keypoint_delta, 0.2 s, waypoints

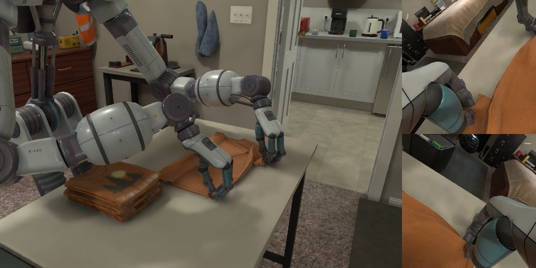R 45 496 776, 0 100 0, 85 0 -53, 0, tips 22 53 148, 29 70 152, 6 71 150. L 234 496 984, 1 100 -3, -45 3 89, 0, tips 23 -51 149, 30 -71 152, 6 -73 151. Base. Camera 515, 1 39 92, 100 -1 0

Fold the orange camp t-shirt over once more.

R498500501t502517493i500486495m500497500 L499500501502501495498501503t502482492i499515495m500506499 B500500500
